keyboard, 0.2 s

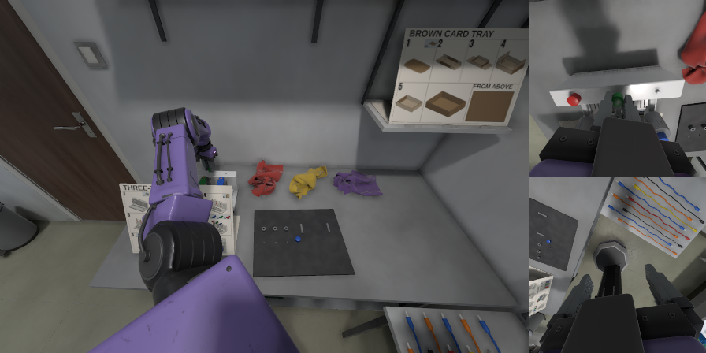R 371 291 -5, 0 100 0, 60 0 -80, 94. L -268 631 682, 0 100 0, 95 0 -32, 21. Base. Head 53 45. Camera 783, 0 71 70, 100 0 0

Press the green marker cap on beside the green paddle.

L> a1 f1 x8
